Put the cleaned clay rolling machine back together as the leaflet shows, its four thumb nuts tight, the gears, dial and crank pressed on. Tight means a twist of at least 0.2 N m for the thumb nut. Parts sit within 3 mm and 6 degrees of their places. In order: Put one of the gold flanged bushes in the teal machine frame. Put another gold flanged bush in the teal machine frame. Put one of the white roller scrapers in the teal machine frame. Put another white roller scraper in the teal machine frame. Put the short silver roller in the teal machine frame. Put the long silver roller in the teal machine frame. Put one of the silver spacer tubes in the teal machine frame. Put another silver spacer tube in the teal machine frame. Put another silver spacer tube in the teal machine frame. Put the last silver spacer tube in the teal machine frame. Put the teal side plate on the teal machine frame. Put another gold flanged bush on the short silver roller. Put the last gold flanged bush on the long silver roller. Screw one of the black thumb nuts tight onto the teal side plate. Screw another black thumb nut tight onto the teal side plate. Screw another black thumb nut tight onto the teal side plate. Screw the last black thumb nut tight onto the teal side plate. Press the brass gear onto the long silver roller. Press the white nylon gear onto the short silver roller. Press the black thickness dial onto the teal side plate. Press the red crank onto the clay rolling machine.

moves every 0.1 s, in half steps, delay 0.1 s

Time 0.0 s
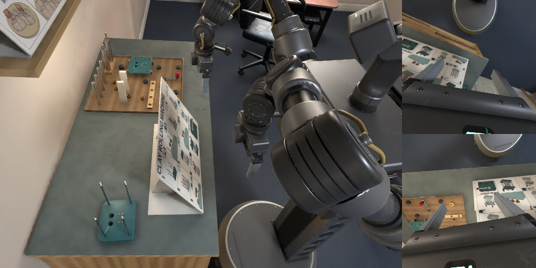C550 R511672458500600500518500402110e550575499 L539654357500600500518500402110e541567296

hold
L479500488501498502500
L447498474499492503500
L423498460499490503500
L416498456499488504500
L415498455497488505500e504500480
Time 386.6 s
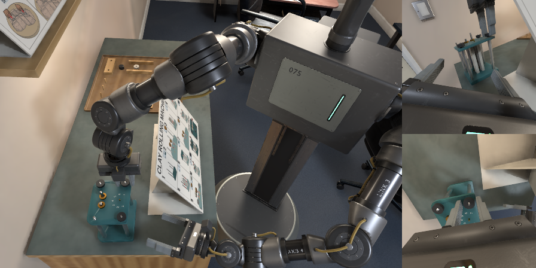C550 R454689354500600500599500516032e505583363 L479699324405500530526550583110e603670305

R500500500500390500500
R501500498500390500500
R500500500500388500500
R500500500500390500500
R500500500500392500500
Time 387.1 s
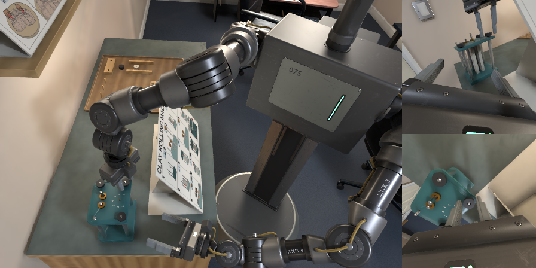C550 R454689354500600500543500591032e508589359 L479699324405500530526550583110e602670305

R500500500500390500500
R499500502500390500500e508518492
R500500500500390500500
R502500501500392500500
R500500500500390500500
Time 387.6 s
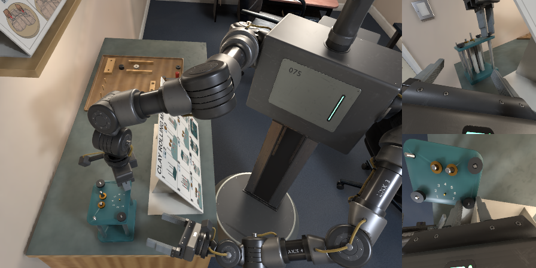C550 R454689354500600500449500586032e510594357 L479699324405500530526550583110e603670305

R499500502500390500500e501502498
R499500502500390500500
R500498500500390500500e499492502
R502500501500390500500e501496503
R501498498500390500500e502498501
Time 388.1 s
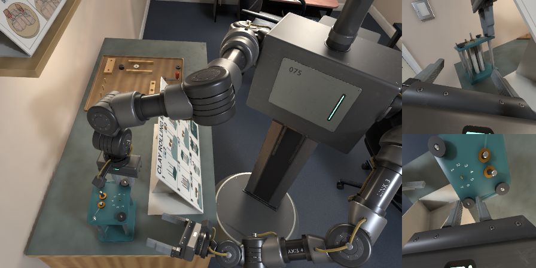C550 R454690354500600500400500505032e510597356 L479699324405500530526550583110e602670305

R502500501500390500500e500498500
R500500500500390500500
R499500502500390500500e500502500
R500500500500390500500e500500500
R500498500500388500500e500498500
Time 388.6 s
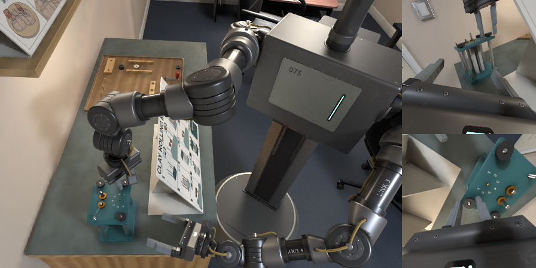C550 R454690354500600500440500420032e511597356 L479699324405500531526550583110e603670305

R502500501500390500500e499496502
R502500501500390500500
R500498500500390500500e499496502
R500500500502390501500e500498500
R500500500500396500500
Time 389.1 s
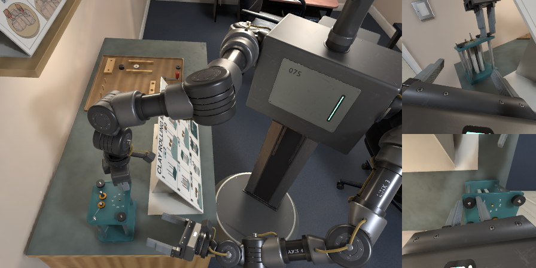C550 R454689354500600500534500406032e511597356 L479699324405500531526550583110e603670305

R502502501500418500500
R500500500500448500500
R500500500500476500500
hold
hold
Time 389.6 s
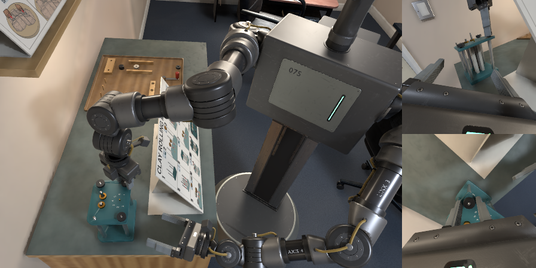C550 R454689354500600500582500443032e511599355 L479699324405500530526550583110e603670305

R500500500500500500468
hold
hold
hold
hold
